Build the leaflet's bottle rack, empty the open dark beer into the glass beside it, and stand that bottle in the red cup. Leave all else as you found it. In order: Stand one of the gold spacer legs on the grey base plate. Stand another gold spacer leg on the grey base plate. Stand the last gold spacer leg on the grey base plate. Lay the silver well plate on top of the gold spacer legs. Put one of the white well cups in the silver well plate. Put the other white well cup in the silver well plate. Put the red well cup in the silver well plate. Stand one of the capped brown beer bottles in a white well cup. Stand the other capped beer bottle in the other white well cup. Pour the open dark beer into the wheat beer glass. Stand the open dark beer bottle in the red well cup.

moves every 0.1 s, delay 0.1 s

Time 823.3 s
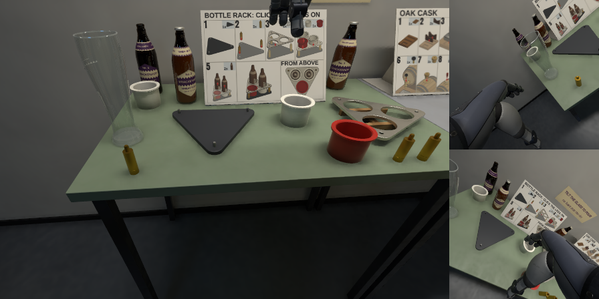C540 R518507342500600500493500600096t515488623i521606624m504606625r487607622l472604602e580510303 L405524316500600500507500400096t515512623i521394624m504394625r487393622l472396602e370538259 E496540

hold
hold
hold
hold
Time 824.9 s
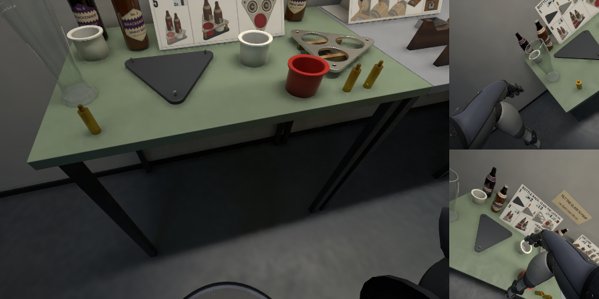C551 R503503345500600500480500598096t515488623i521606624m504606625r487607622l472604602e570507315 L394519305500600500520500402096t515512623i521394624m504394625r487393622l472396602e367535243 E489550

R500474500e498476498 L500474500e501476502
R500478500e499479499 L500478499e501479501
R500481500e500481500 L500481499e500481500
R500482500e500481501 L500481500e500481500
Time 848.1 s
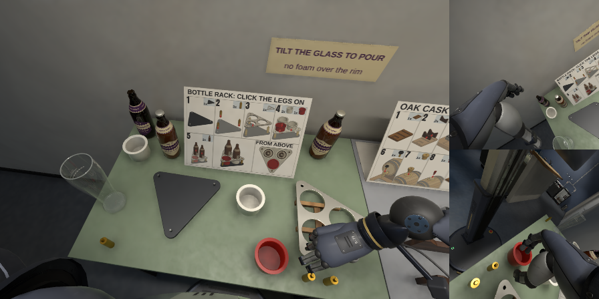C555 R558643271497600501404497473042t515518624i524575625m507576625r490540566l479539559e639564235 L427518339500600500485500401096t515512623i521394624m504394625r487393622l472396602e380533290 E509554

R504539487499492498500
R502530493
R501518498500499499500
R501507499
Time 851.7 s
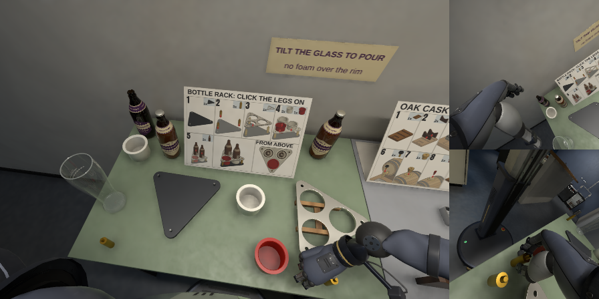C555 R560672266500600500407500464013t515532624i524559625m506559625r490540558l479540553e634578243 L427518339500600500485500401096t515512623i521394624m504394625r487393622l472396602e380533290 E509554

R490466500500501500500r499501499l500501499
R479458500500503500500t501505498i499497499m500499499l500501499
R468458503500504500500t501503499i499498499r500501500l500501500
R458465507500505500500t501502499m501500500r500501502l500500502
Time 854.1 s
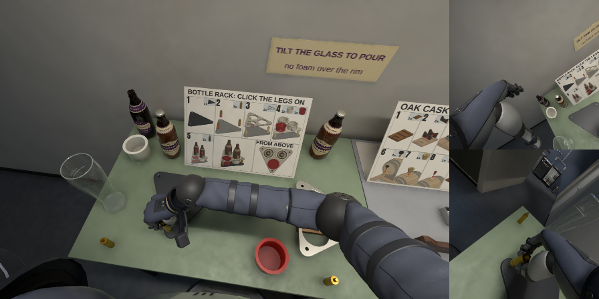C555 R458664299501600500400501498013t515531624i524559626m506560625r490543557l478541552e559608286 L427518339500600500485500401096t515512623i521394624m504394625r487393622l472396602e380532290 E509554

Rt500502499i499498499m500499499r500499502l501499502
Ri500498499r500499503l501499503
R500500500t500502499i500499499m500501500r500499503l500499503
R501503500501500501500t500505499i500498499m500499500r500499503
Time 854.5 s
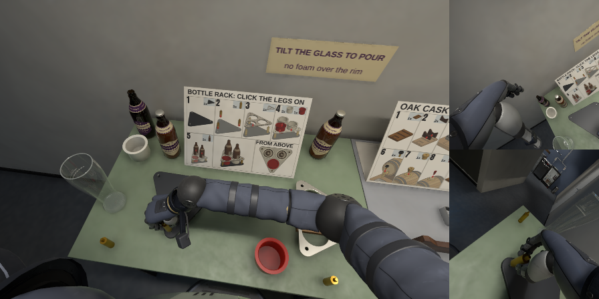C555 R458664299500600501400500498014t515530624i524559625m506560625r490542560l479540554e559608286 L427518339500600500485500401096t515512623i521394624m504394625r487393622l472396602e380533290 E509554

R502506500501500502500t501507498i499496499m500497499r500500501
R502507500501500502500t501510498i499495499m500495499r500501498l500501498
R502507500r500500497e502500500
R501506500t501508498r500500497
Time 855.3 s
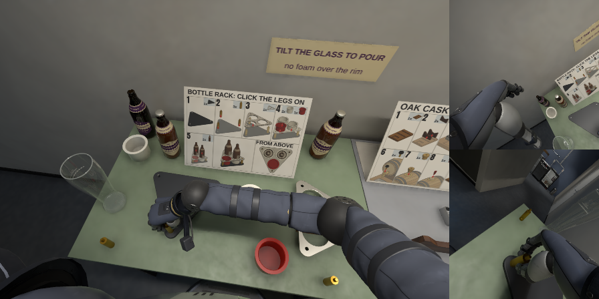C555 R458668299498600502400498498014t515531624i523559625m506559625r490542557l478542552e560609285 L427518339500600500485500401096t515512623i521394624m504394625r487393622l472396602e380533290 E509554

Rt500503500m500499500r500499503
Rt500506499i500497499m500498499l500499502
R500503500t501512497i499494498m500495498
R500506499t502518494i498491497m499492496r500501499l500500499
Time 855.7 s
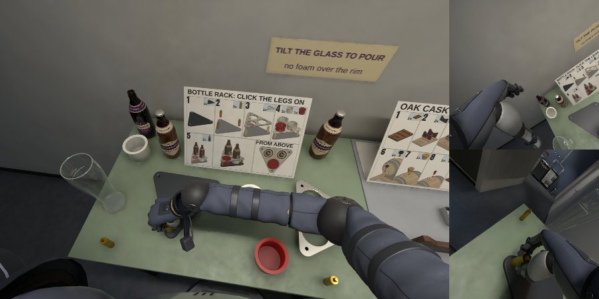C555 R458669300498600502400498498014t515531624i524559625m507559625r490541560l478540555e560609285 L427518339500600500485500401096t515512623i521394624m504394625r487393622l472396602e380533290 E509554

R499507499t502516495m499493497r500501498l500501498
R499508499r500501497
Rl500501498
R500506500500500500500i499493498r500501498
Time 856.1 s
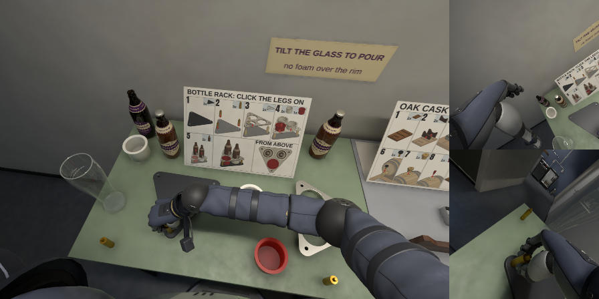C555 R457670300497600502400498498011t514531624i523558625m506558624r490542558l478541553e559610284 L427518339500600500485500401096t515512623i521394624m504394625r487393622l472396602e379533291 E509554

hold
hold
R500500500
R500495500
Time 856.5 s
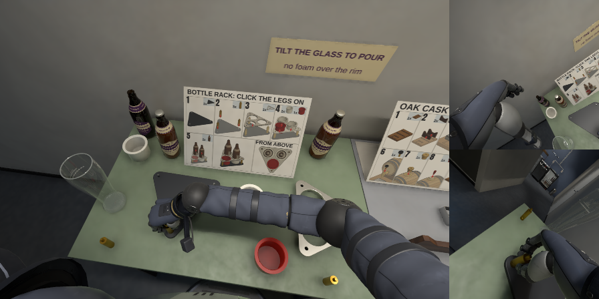C555 R458670299497600502400497498011t514531624i524558625m506557624r490543556l478542552e559610284 L427518339500600500485500401096t515512623i521394624m504394625r487393622l472396602e379533291 E509554

R499495500m500495498l500500499
Rt502515496i498493498m500495498
Rt501514496i498494498m500496498
Rt501513496
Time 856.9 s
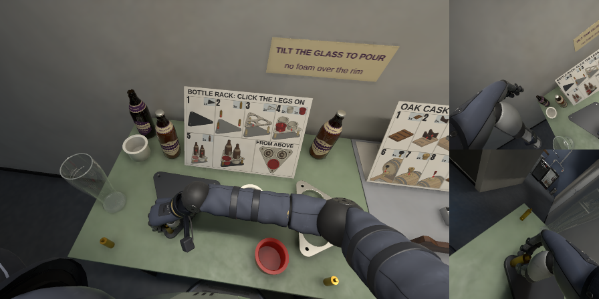C555 R458669299498600502400498498012t515531624i524558625m506558625r490543556l478542551e560610284 L427518339500600500485500401096t515512623i521394624m504394625r487393622l472396602e380532290 E509554

Rt501511497i499494498m500497499
Rt502511497 Lr500502500
Li501500500m501500500r500520501l501508504
Li502500500r501551487l503537506
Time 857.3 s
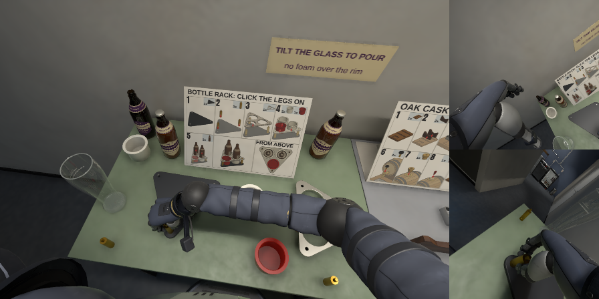C555 R458669299498600502400498498012t515531624i524558625m506558625r490543556l478542551e560610284 L427518339500600500485500401096t515512623i521394624m504394625r487395622l472396602e380532290 E509554

R500498499 Li502500500m502500500r502562457l507561486
Lr502540448l506552460
Lr502514464l504525456
Lr501501487
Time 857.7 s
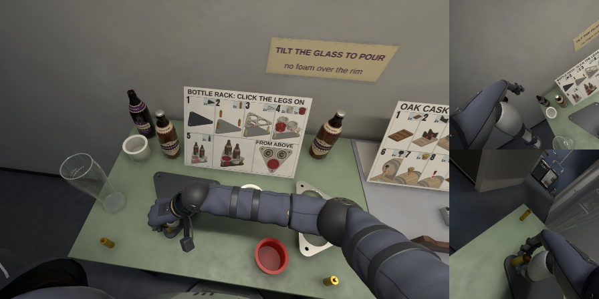C555 R458669299498600502400498498012t515531624i524558625m506559625r490543556l478542551e560610284 L427518339500600500485500401096t515512623i523394624m506394625r490460575l479461578e380532290 E509554

hold
Rt501509498i499496499 L500501500t500496501i500507501m500504500r500499496l500499495
Rt500503499i500499499m500499499 L498509502t500488501i500515501m500512500e495502493
R500497499t500499500i500501500m500501500 L495519505i501514501m500512500e489507485
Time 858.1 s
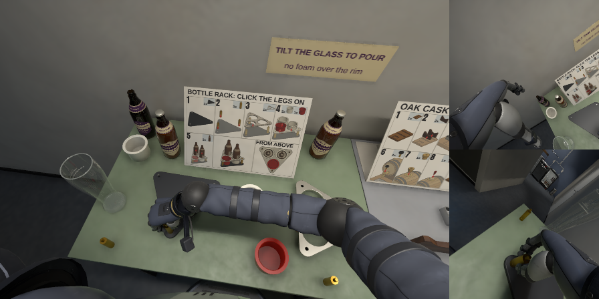C555 R458669299498600502400498498013t515531625i524559626m506559625r490543556l478542551e560610284 L427519339500600500485500401096t515510624i523400625m506396625r490460567l479461561e380533290 E509554

R500490500t500498500i500502500m500502500 L490532509t500487500i501511500m500512500
R502481500t500497500i500503500m500503500 L485543512500499500500t500488500i500511500m500512500
R513475497500503500500t500496500i500504500m500504500 L482551511500496500500t500487500i500511500m500512500
R525474493500507500500t500489500i500513500m500512500r500498503l501499504 L480554506500493500500t500487500i500510500m500512500
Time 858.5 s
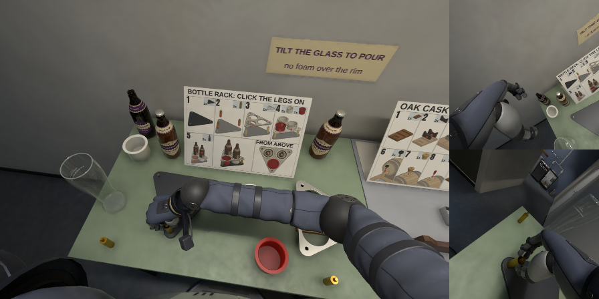C555 R459663299497600502400497498019t514528625i524561625m506562625r490543556l478542551e561609286 L422535344500600499486499401063t515493624i524417626m506413625r490460566l478461560e374539283 E509554

R538482487500510499500i500513500m500513500r500497504l500499503 L482552498501489500500t500496500i500505500m500505500
R546491481499512499500t501494500m500510500r500498506l501498506 L483549492501486500500t500497500i500503500m500505500
R550497482499513500500l500500503 L482546487500483500500t500497500m500504500
R551500484499513500500m500501500l500500503 L479544484500481500500t500501500m500501500
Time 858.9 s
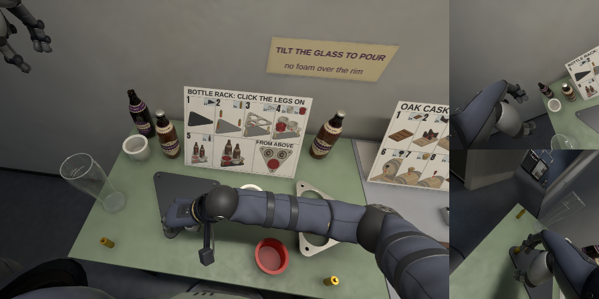C555 R476656293498600502401497514041t515518625i524575625m506575625r490540561l478540556e577610281 L413558343500600500504500400047t515485624i524424626m506422625r490460566l478461560e367546267 E509554

R552501486499513499500r500500502l500500502 L476544482500480500500t500495499i500504499m500503499r500500499
R553500487499513499500r500500502 L474545480500479500500t500498500i500501500m500501500r500501500
R552500486500513499500r500500502 L474544479500479500500t500495500i500502500m500503500r500500499
R551500485500513499500r500500502l501500501e544486463 L475542479500479500500t500500501i500498500m500499500r500500501
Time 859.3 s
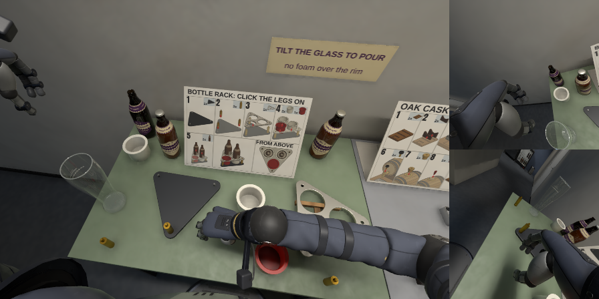C555 R499656287498600502406498534042t515518625i524575625m506576625r490540564l478540558e599610266 L402578334500600500535500406041t515481624i524426625m506425625r490460566l478461559e364547249 E509554

R551500484499513500500 L476543479500479500500t500501500m500499500e501496474
R551500484499512500500 L476544479500479500500e502497479
R551497485500512499500l500499501 L475545479500479500500e502497483
R550495486500513499500 L474546479500479501500
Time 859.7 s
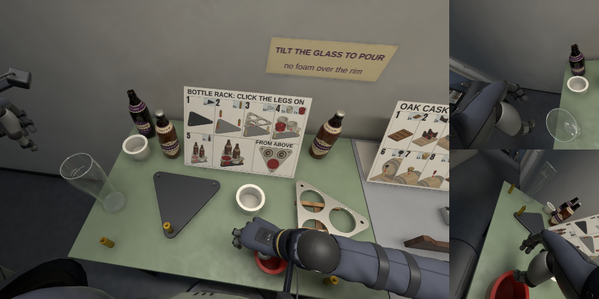C555 R521655280499600501414498552042t515518625i524575625m506575625r490540566l479540559e618602248 L391597325501600500563499422042t515482624i524425625m506425625r490460566l478461559e364545237 E509554

R550496485499513499500 L475547480500479501500
R550498485499513500500 L478547480500479500500
R550499485500513500500 L485547478500481500500
R551499485500513499500 L494548475500483500500
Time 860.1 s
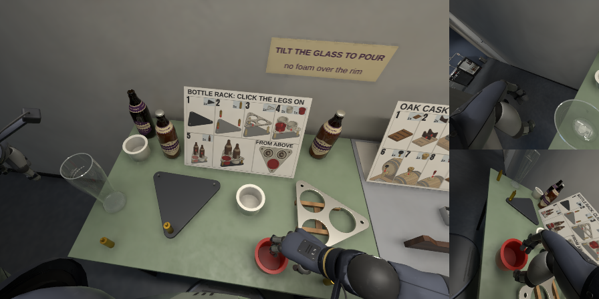C555 R544654274499600501427498568042t515518625i524575625m506575625r490540566l479539560e632585230 L381618316501600500584500445042t515482624i524424625m506425625r490460566l478461559e365543234 E509554

R550498483499513499500 L506546471500487500500
R548499482499513500500 L517543470500492501500
R545503484500512500500 L529537472
R540509487500511500500 L539531475500501500500
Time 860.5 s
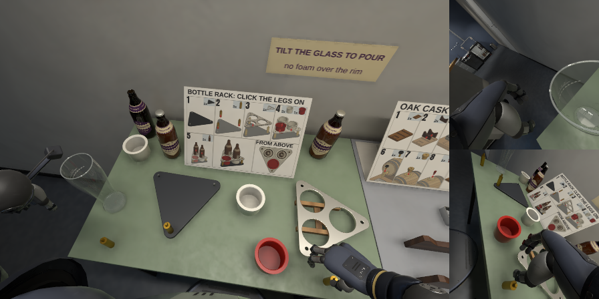C555 R565653266500600501441499581042t515518625i524575625m506575625r490540566l479539560e639561218 L385638303500600500592500460042t515482624i524424625m506425625r490460566l478461559e364544241 E509554

R525516493499507500500 L543526476499504499500
R509519497 L544524476499505500500
R501512500 L541525478500505500500
R500504500 L536527482500504500500
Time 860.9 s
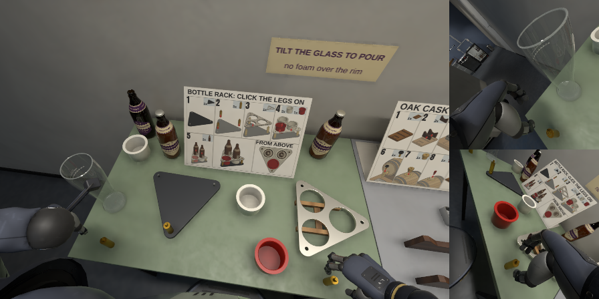C555 R574660263500600500448500585042t515518625i524575625m506575625r490540566l479539560e639555217 L404649292500600500589500454042t515482624i524424625m506425625r490460566l478461559e365552258 E509554

L522527489
L509523495
L502513498e503510504
L501504499
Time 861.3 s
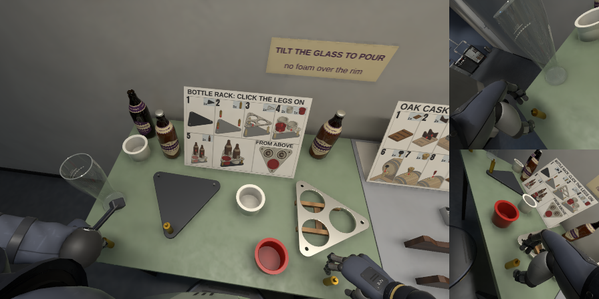C555 R574660263500600500448500585042t515518625i524575625m506575625r490540566l479539560e639556217 L412660288500600500588500452042t515482624i524424625m506425625r490460566l478461559e371565273 E509554

hold
hold
hold
hold
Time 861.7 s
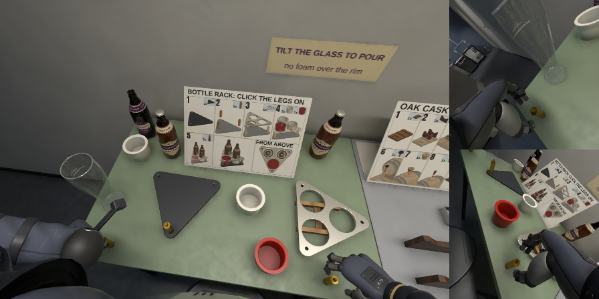C555 R574660263500600500448500585042t515518625i524575625m506575625r490540566l479539560e639556217 L412660288500600500588500452042t515482624i524424625m506425625r490460566l478461559e371566273 E509554

L499507501
L499514501
L500520502
L501523503500501499500e506515503
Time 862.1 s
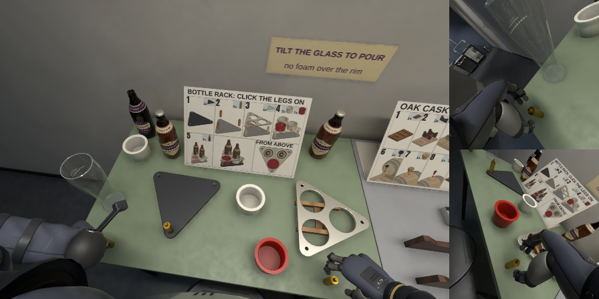C555 R574660263500600500448500585042t515518625i524575625m506575625r490540566l479539560e639556217 L412664289500600500588500452042t515482624i524424625m506425625r490460566l478461559e371568274 E509554

L501521502
L501515500
L501508501
hold
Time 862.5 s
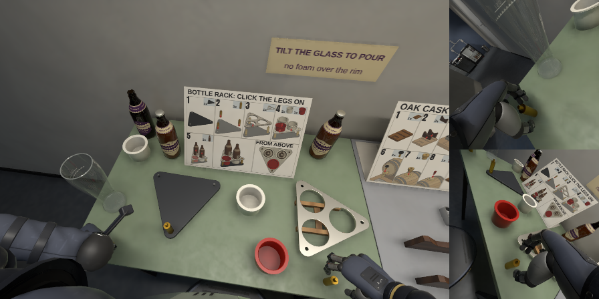C555 R574660263500600500448500585042t515518625i524575625m506575625r490540566l479539560e639556217 L413673289501600500587499451042t515482624i524424625m506425625r490460566l478461559e374574276 E509554

hold
hold
Lt500492500i500508500m500508500
Lt500488500i500511500m500512500
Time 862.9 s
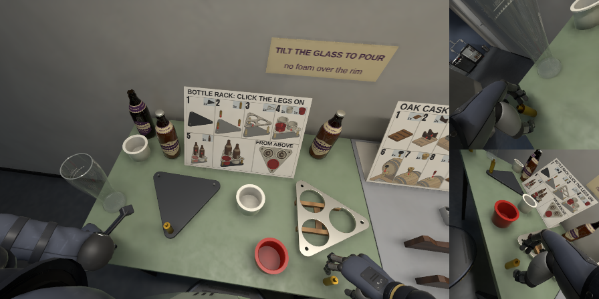C555 R574660263500600500448500585042t515518625i524575625m506575625r490540566l479539560e639556217 L413673289501600500587499451042t515482624i524425625m506425625r490460566l478461559e374574276 E509554

Lt500489500i500512500m500512500
Lt500499500i500501500m500501500r500500499
Lt501489497i499506498m500505498r500500498l500500499
Lt500497500i500503500m500503500r499500500l501500500
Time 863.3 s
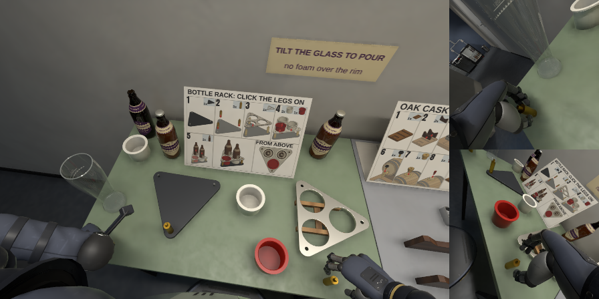C555 R574660263500600500448500585042t515518625i524575625m506575625r490540566l479539560e639556217 L413673289501600500587499451021t515472624i524435625m506435625r490460566l478461559e374574276 E509554

Lr500500501
Lt500499500i500499501m500501500
Lt501486495i499504498m500505497r500500498l500500498
Lt501485495i499505498m500506497r500500497
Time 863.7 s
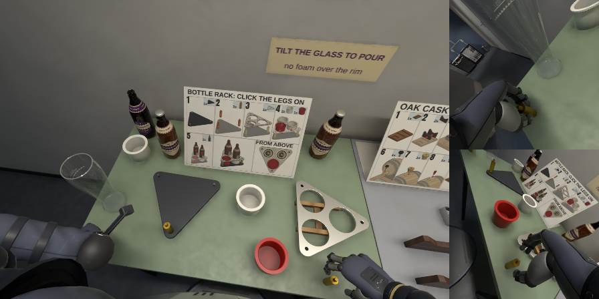C555 R574660263500600500448500585042t515518625i524575625m506575625r490540566l479539560e639556217 L413673289501600500587499451015t516468624i524438625m506438625r490460566l479461559e374574276 E509554

Lt500492497i499503499m500504498r500500497l501500497
Lt500492498i499503499m500506498r500500497
Lr500500497l501500498
Lt500489497i499505498m500508497r500500497l500500498
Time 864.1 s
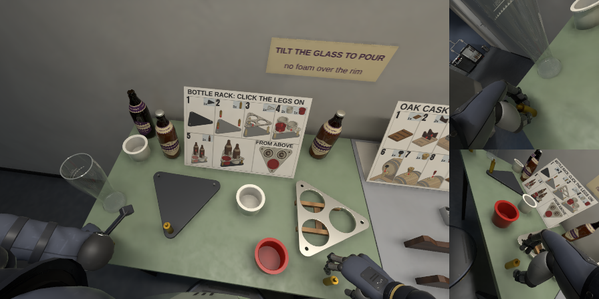C555 R574660263500600500448500585042t515518625i524575625m506575625r490540566l479539560e639556217 L413673289501600500587499451013t516466623i523439625m506438625r490460562l479461556e374574276 E509554

Li500505499r500500497l500500498
R500503501 L500495499
R500510502 L500486499t500490497i500504499m499507498r500499497l500499498
R500517502 L507480507500501500500t500491497i499503499l500499498
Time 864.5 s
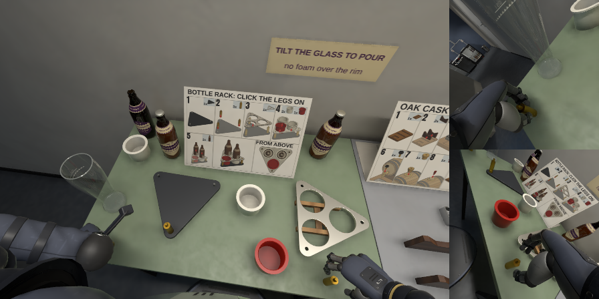C555 R574661263500600500448500585042t515518625i524575625m506575625r490540566l479539560e639557217 L413671289501600500587499451012t516466623i524440625m507438625r490460559l479460554e374574275 E509554

R500523502 L521481519500504500500t500492498m500506498
R500523502 L530486531500505501500i499502500r499499499l500499499
R501520502 L534494539t500493498m500505498l500499499
R501513502 L532499545500499500500i500502499r500499499e523514533
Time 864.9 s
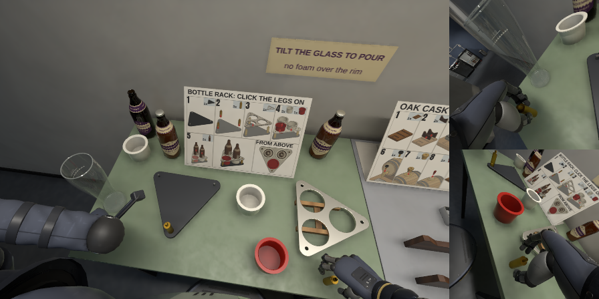C555 R574670264500600500448500585042t515518625i524575625m506575625r490540566l479539560e638565217 L422664299500600500585500447013t516467624i523439625m506438625r490459557l478459552e375574279 E509554

L527500549500496499500t500494498i500501499r500499499e524510532
L522498550500495499500e523506528
R500500499 L518495549500496500500t500493498i500502500r500498499
L515491549t500490497i499503499m500506497
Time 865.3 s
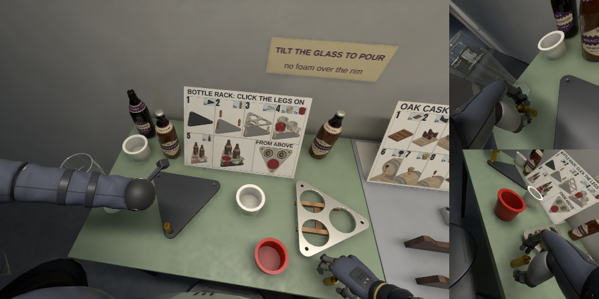C555 R574673264500600500448500585042t515518625i524575625m506575625r490540566l479539560e638568217 L433664320501600500588499452013t516467624i524439625m506438625r490458556l478458551e385579292 E509554

L513489548t500489497i499504499m500507497
L512489548e516496519
L510493547501501500500e517495519
L507502536
